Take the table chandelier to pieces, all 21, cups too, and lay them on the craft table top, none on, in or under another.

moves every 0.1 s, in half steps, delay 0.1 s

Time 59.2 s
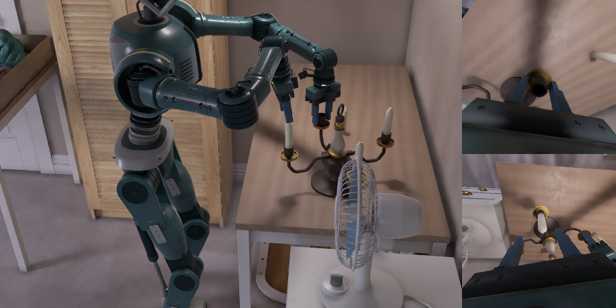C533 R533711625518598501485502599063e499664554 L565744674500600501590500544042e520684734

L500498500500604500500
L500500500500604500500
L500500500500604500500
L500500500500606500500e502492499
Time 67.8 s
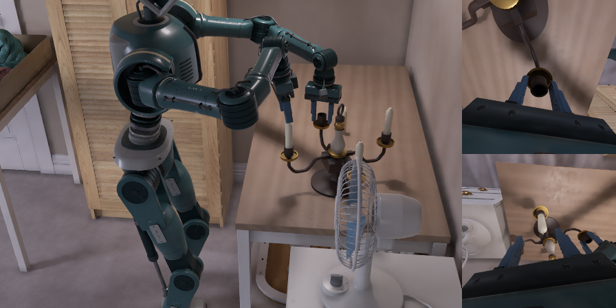C533 R533711625517598501485502599063e499664554 L567744674499600499411500546042e520686734

L500498500500604500500e502492499
L500500500500604500500e502494499
L500500500500606500500e502494499
L498500501500606500500e502494499
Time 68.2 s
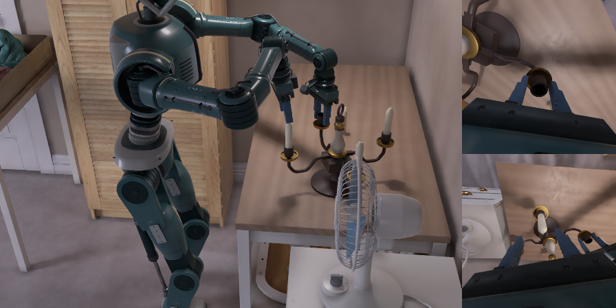C533 R533711625517598501485502599063e499664554 L567744674499600500477500597042e520684734

L500500500500606500500e502494499
L500498500500604500500e502494499
L500500500500604500500e501496498
L500500500500606500500e500496500
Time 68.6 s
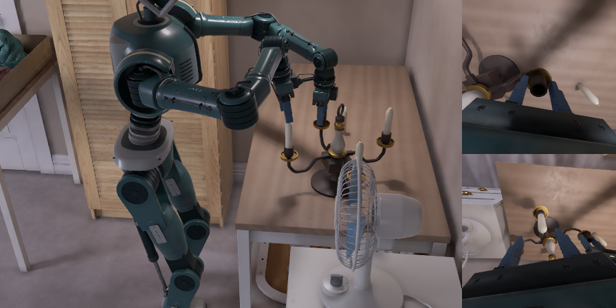C533 R533711625518598501485502599063e499664554 L566744674499600501552500586042e521683734

L499502498500604500500e500496500
L499500498500606500500e500496500
L499500498500606500500e500494500
L500500500500604500500e500494500
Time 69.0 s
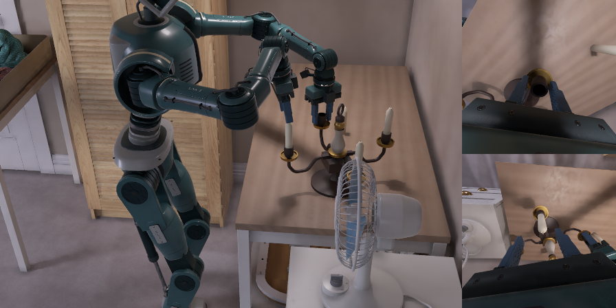C533 R533711625518598501485502599063e499664554 L566744674500600501597500525042e521682733

L500500500500604500500e500496500
L502500499499604498500e500496500
L500500500499604498500e502496499
L500500500500604500500e500496500
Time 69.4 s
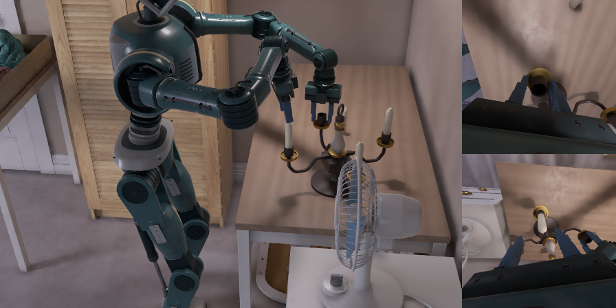C533 R533711625518598501485502599063e499664554 L566744674501600500587499451042e521681733

L500500500500604500500e500498500
L500500500500604500500e500496500
L501500502500604500500e502498499
L501498502500604500500e502496499
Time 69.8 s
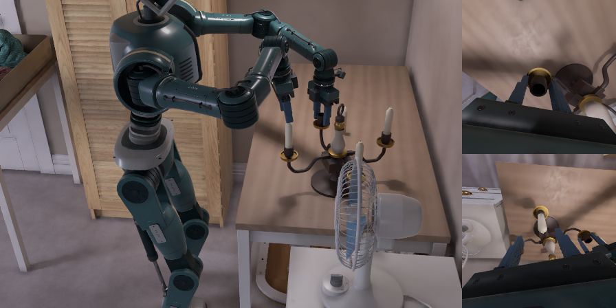C533 R533711625518598501485502599063e499664554 L566744675501600500529499404042e521681733

L500500500500604500500e500498500
L500500500500594500500e500496500
L500502500500578500500
L500500500500556500500
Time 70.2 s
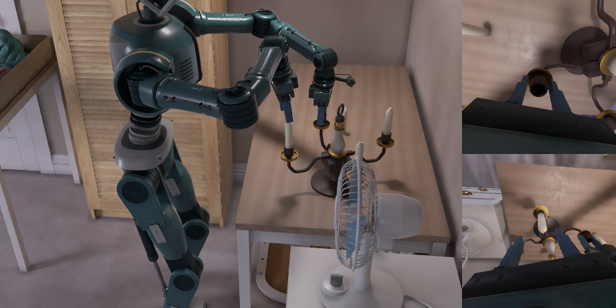C533 R533711625517598501485502599063e499664554 L567744675500600499459500409042e521680733

L500498500500536500500
L500500500500518500500
hold
L500500500
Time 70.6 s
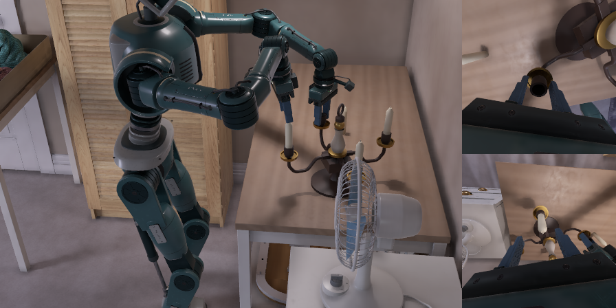C533 R533711625518598501485502599063e499664554 L567744675500600499439500421042e521680733

hold
L500500500500500500496
hold
L500500500500500500496
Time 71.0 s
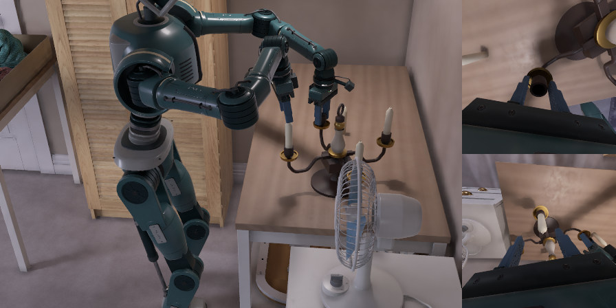C533 R533711625518598501485502599063e499664554 L567744675500600499439499421038e521680733

hold
L500500500500500500496
hold
L500500500500500500496
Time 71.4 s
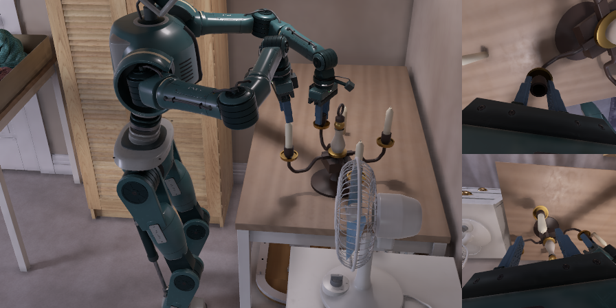C533 R533711625518598501485502599063e499664554 L567744675500600499439500421030e521680733

hold
L500500500500500500496
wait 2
L500496500
L500492500
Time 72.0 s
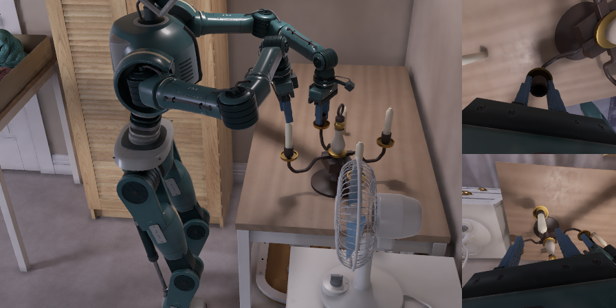C533 R533711625518598501485502599063e499664554 L567744675500600499439499421030e521680733

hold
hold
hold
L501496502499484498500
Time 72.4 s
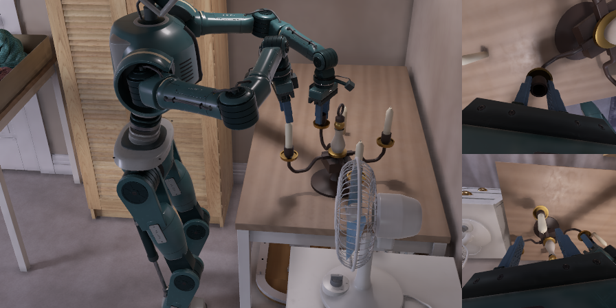C533 R533711625517598501485502599063e499664554 L567743675500600499439500421030e521680733

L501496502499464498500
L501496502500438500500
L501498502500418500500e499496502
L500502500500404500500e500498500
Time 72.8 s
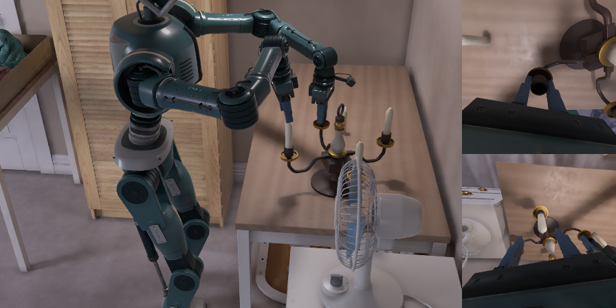C533 R533711626518598501485502599063e499664554 L567743675500600499469500405030e521680734

L500502500500398500500e500502500
L500502500500396500500e500504500
L498502501500394500500e500502500
L498502501502396499500
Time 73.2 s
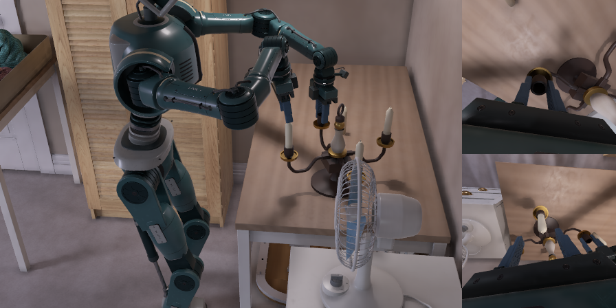C533 R533711625518598501485502599063e499664554 L566743675501600499550499413030e521680734

L500502500502396501500
L500502500501396502500
L500502500501394502500e499502498
L500502500500394500500
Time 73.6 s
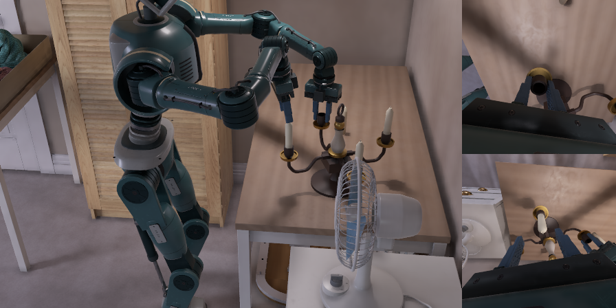C533 R533711625518598501485502599063e499664554 L566743675501600500596499472030e521681734

L500502500500394500500
L500502500500396500500
L500500500500396500500e502500499
L502500499500396500500e502498499
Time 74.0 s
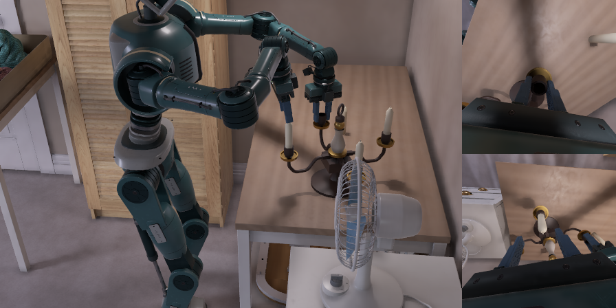C533 R533711625518598501485502599063e499664554 L566743674500600501588500547029e521682734

L502500499502396499500e498502501
L501502502502396499500e498504501
L501502502502396499500e498504501
L500502500502396499500e498506501
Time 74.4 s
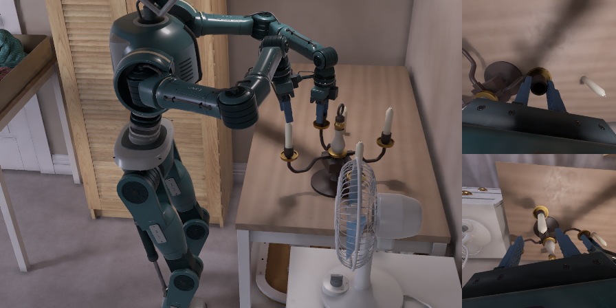C533 R533711625518598501485502599063e499664554 L566743673499600500531500595029e520683734

L500502500502394499500e500506500
L500502500502394499500e500504500
L500502500502394499500
L500502500502394499500
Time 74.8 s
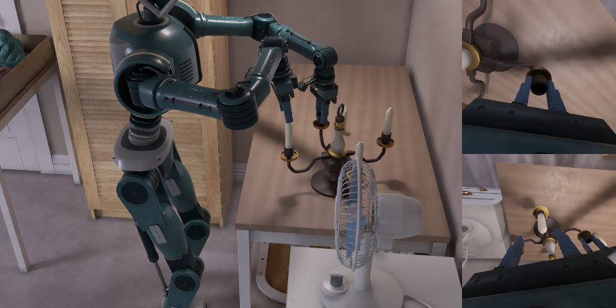C533 R533711625518598501485502599063e499664554 L567743674499600499456500590030e520684734

L500502500502394499500
L500502500502396501500e499504496
L500500500501400502500e499500498
L499502498500408500500
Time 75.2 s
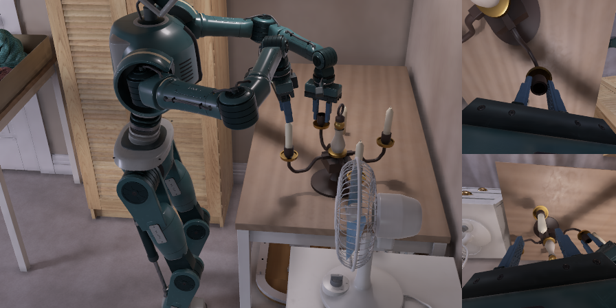C533 R533711625518598501485502599063e499664554 L567743674499600499406499534030e520685734

L499502498500420500500
L499502498500442500500
L500502500500464500500
L500502500500482500500
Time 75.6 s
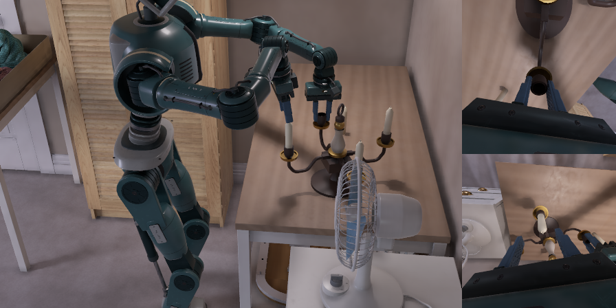C533 R533711626518598501485502599063e499664554 L567743674499600499400499492029e520686734

hold
hold
L500506500500500500514
L500508500500500500512
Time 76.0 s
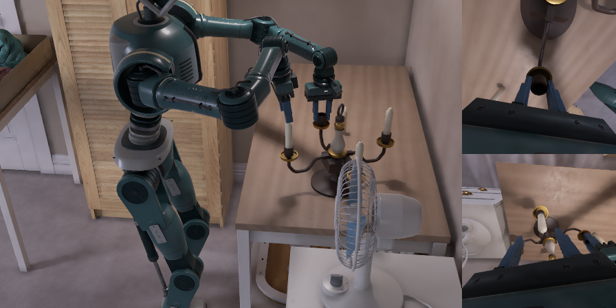C533 R533711625518598501485502599063e499664554 L567743675499600499401499487036e520687734

hold
hold
hold
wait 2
L502500499500518500500
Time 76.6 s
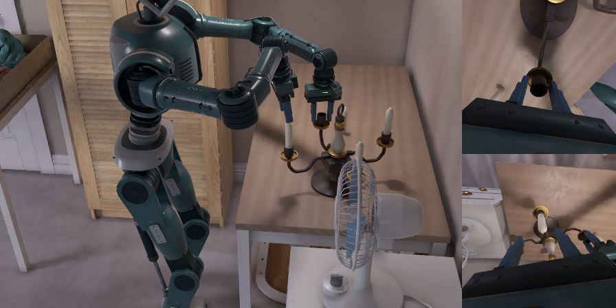C533 R533711625518598501485502599063e499664554 L567744675499600499401499487041e520687734

L502500499500538500500
L499500498500562500500e502490499
L500500500500582500500e502488501
L500500500500594500500e501492502
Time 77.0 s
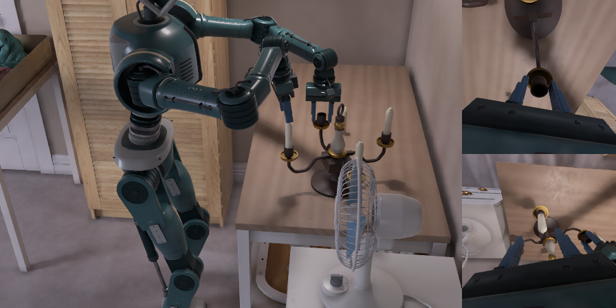C533 R533711625518598501485502599063e499664554 L567744674499600499404499529041e520686733

L500500500500600500500e501494502
L500498500500602500500e501492502
L501500502500604500500e501494502
L500500500500604500500e500494500
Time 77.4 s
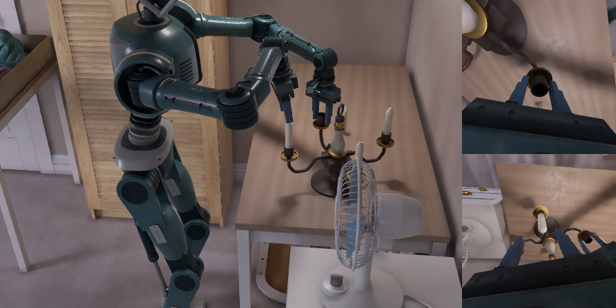C533 R533711625518598501485502599063e499664554 L567744674499600500450500586041e520684734

L500500500500606500500e500494500
L500500500500606500500e500496500
L500500500500606500500e500496500
L500500500500604500500e502494499
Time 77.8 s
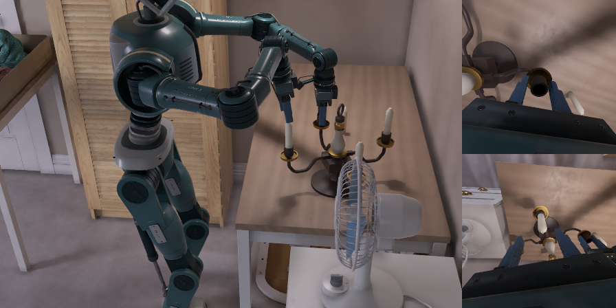C533 R533711625518598501485502599063e499664554 L566744673499600501525500597041e520683734

L500500500500604500500e502494499
L500500500500606500500e502496499
L500500500500604500500e500496500
L500500500500604500500e500496500
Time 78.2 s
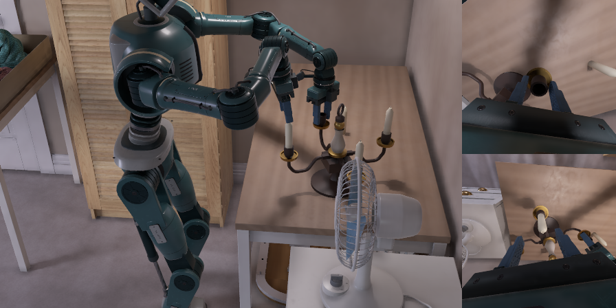C533 R533711625518598501485502599063e499664554 L566744674500600501580500560041e521682734

L500500500500604500500e501496498
L500500500500606500500e501496498
L502500499500606500500e500496500
L500500500500606500500e502496499
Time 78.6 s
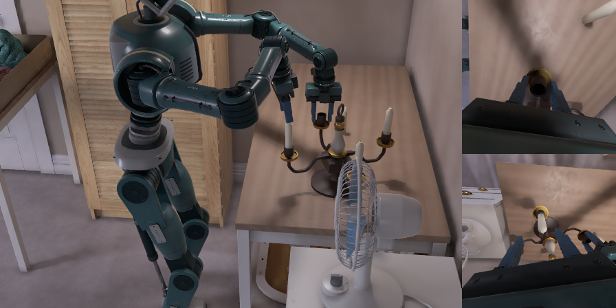C533 R533711625518598501485502599063e499664554 L566744674500600501599500488041e521682734

L500500500500604500500e500496500
L500498500500604500500e500496500
L498500501500606500500e499496502
L498502501500606500500e501498502
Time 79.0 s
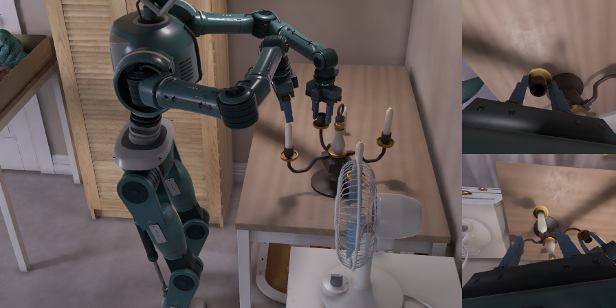C533 R533711625518598501485502599063e499664554 L566744675501600500555500417041e521681733

L501500502499606498500e501496502
L501500502500606500500e499498502
L500498500500602500500e500496500
L499502498500590500500e500498500
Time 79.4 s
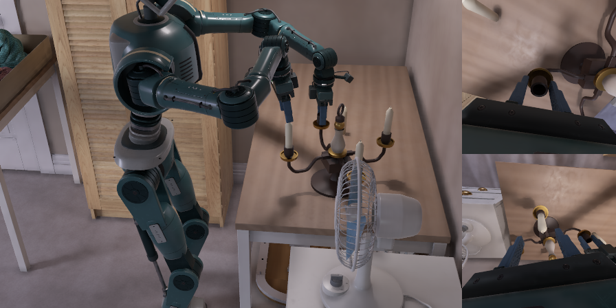C533 R533711625518598501485502599063e499664554 L566744675501600499490500400041e521680734

L502500499500578500500
L502500499500558500500
L500500500500538500500
L500500500500518500500
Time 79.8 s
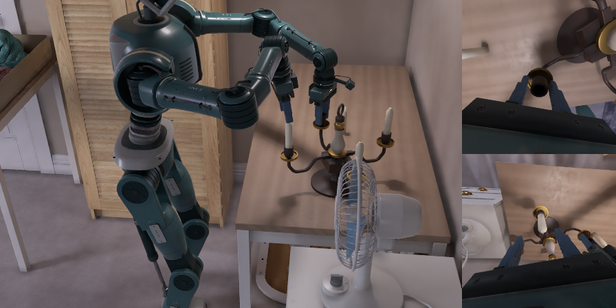C533 R533711625518598501485502599063e499664554 L567744675500600499441500420041e521680733

L500500500
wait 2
L500500500500500500496
hold
L500500500500500500496
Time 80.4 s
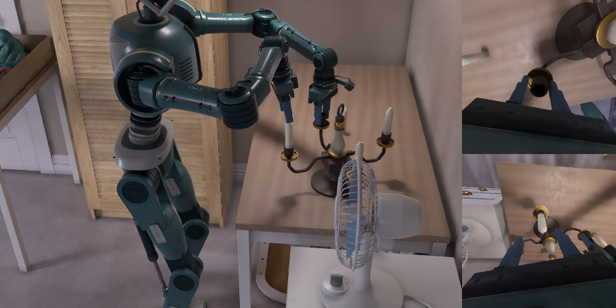C533 R533711625518598501485502599063e499664554 L567744675500600499439500421037e521680733

L500500500500500500496
hold
L500500500500500500496
hold
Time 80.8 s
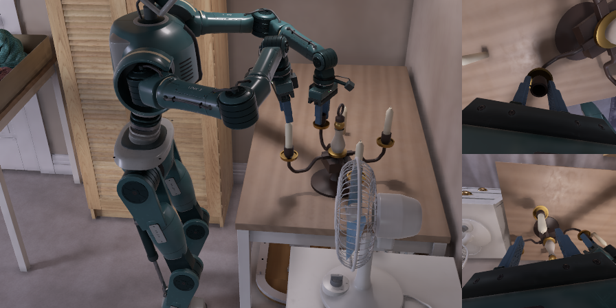C533 R533711625518598501485502599063e499664554 L567744675500600499439500421030e521680733

L500500500500500500496
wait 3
L500500500500500500506
hold
hold
L500496500
L500492500
hold
hold
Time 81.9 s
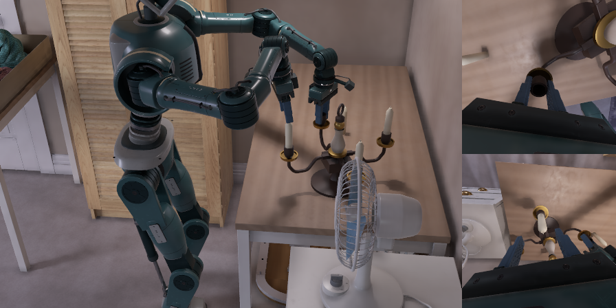C533 R533711625517598501485502599063e499664554 L567743675500600499439500421029e521680733

hold
L501496502500484500500
L501496502500462500500
L501496502500438500500
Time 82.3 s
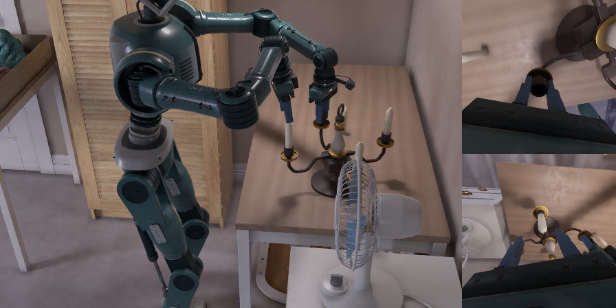C533 R533711625517598501485502599063e499664554 L567743675500600500449500414029e521680733

L501498502499418498500e499496504
L499498502499402498500e499496504
L499498502500398500500e501500502
L501496502500396500500e500502500
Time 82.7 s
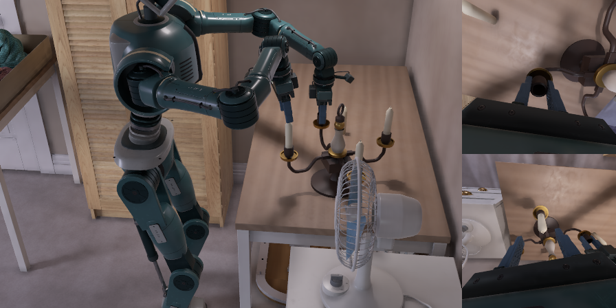C533 R533711625518598501485502599063e499664554 L566743675501600500504500400029e521680734

L501496502500394500500e500502500
L501496502500394500500
L499498502500394500500
L501498502500396500500
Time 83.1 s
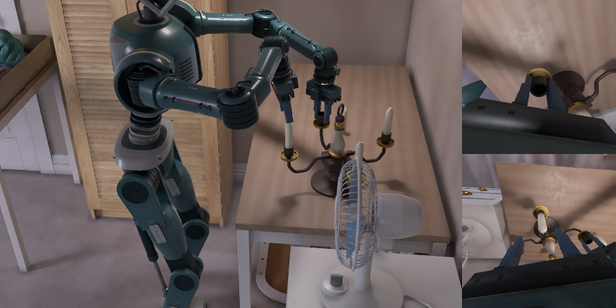C533 R533711625517598501485502599063e499664554 L566743675501600500579499438029e521681734

L501498502500396500500e500498500
L498498501500394500500e502496499
L498498501502394499500e500500500
L499498502501396502500e501504498
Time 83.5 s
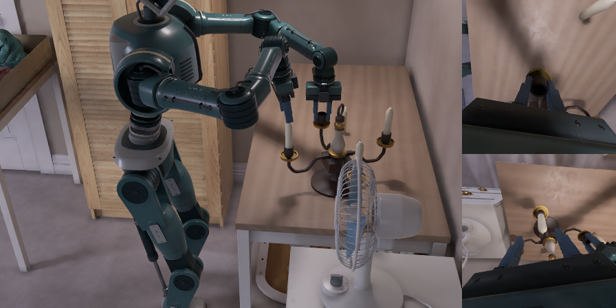C533 R533711625517598501485502599063e499664554 L565743674501600500600499501029e521681734

L500500500500396500500e499502498
L500502500500394500500e500504500
L499500498500396500500
L498500501500396500500
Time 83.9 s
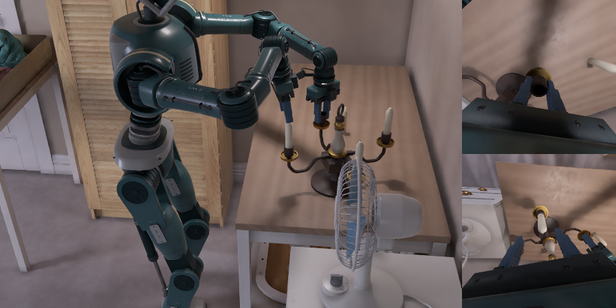C533 R533711625517598501485502599063e499664554 L566743674500600501564499577029e521682734

L500498500500396500500
L500500500500396500500e498502501
L500500500500396500500
L500500500500396500500
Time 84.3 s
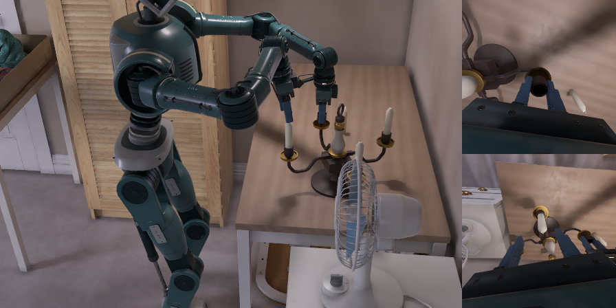C533 R533711625518598501485502599063e499664554 L566743674499600501492499600029e521683734

L500500500500396500500
L500498500500396500500e500502500
L499500498500396500500e500500500
L500500500499396498500e499502502
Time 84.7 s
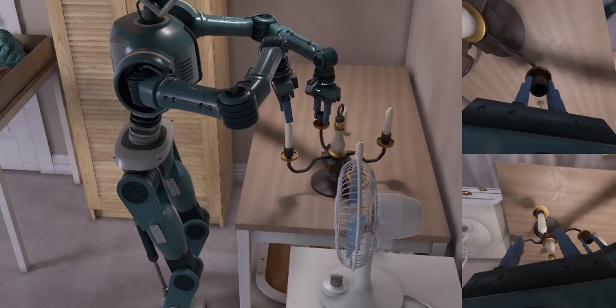C533 R533711625517598501485502599063e499664554 L567743674499600500425499566029e520684733

L500500500499398498500e498506501
L500498500500408500500e500504500
L499500498500422500500e500504500
L500498500500442500500
